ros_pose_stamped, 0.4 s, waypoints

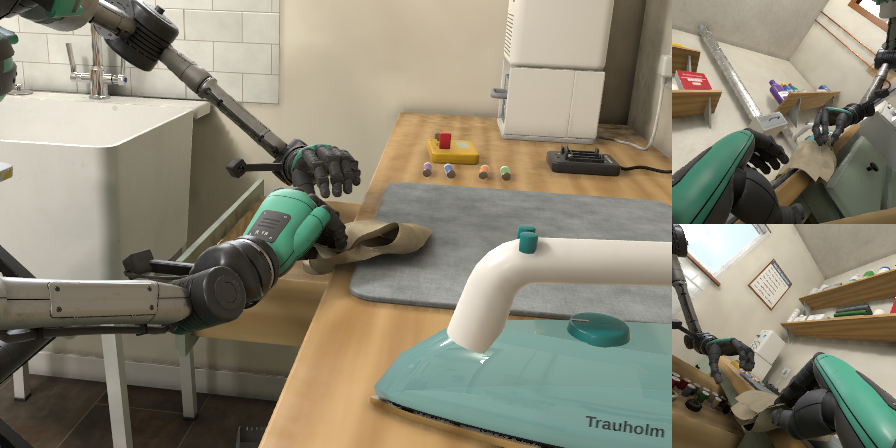R 469 75 191, 29 81 -51, 18 48 86, 0, tips 13 35 125, 17 50 125, 4 50 126, -13 48 122, -27 48 110. L 453 263 177, 39 -76 -51, -23 46 -86, 51, tips 15 -14 124, 21 -80 125, 4 -80 125, -12 -81 122, -28 -82 110. Camera 607 -720 471, -13 94 -31, 99 15 3
right_pose: {position: {x: 0.4687, y: 0.0745, z: 0.1911}, orientation: {x: 0.150, y: 0.856, z: 0.487, w: 0.083}}
right_gripper: {position: 0.0000}
right_thumb: {thumb_x: 0.0132, thumb_y: 0.0354, thumb_z: 0.1254}
right_index: {index_x: 0.0169, index_y: 0.0504, index_z: 0.1253}
right_middle: {middle_x: 0.0039, middle_y: 0.0503, middle_z: 0.1264}
right_ring: {ring_x: -0.0125, ring_y: 0.0478, ring_z: 0.1219}
right_little: {little_x: -0.0273, little_y: 0.0485, little_z: 0.1096}
left_pose: {position: {x: 0.4534, y: 0.2631, z: 0.1772}, orientation: {x: -0.200, y: 0.847, z: -0.478, w: 0.118}}
left_gripper: {position: 0.0512}
left_thumb: {thumb_x: 0.0150, thumb_y: -0.0136, thumb_z: 0.1242}
left_index: {index_x: 0.0206, index_y: -0.0796, index_z: 0.1255}
left_middle: {middle_x: 0.0037, middle_y: -0.0799, middle_z: 0.1249}
left_ring: {ring_x: -0.0124, ring_y: -0.0807, ring_z: 0.1216}
left_little: {little_x: -0.0279, little_y: -0.0825, little_z: 0.1097}

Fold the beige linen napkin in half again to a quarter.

right_pose: {position: {x: 0.4737, y: 0.0776, z: 0.1918}, orientation: {x: 0.154, y: 0.856, z: 0.486, w: 0.085}}
right_thumb: {thumb_x: 0.0171, thumb_y: 0.0608, thumb_z: 0.1157}
right_index: {index_x: 0.0192, index_y: 0.0366, index_z: 0.1197}
right_middle: {middle_x: 0.0044, middle_y: 0.0428, middle_z: 0.1225}
right_ring: {ring_x: -0.0123, ring_y: 0.0467, ring_z: 0.1215}
right_little: {little_x: -0.0272, little_y: 0.0485, little_z: 0.1096}
left_pose: {position: {x: 0.4537, y: 0.2632, z: 0.1771}, orientation: {x: -0.200, y: 0.847, z: -0.478, w: 0.118}}
left_gripper: {position: 0.0514}
left_thumb: {thumb_x: 0.0150, thumb_y: -0.0134, thumb_z: 0.1242}
left_index: {index_x: 0.0205, index_y: -0.0798, index_z: 0.1255}
left_middle: {middle_x: 0.0038, middle_y: -0.0800, middle_z: 0.1249}
left_ring: {ring_x: -0.0124, ring_y: -0.0809, ring_z: 0.1217}
left_little: {little_x: -0.0279, little_y: -0.0826, little_z: 0.1097}
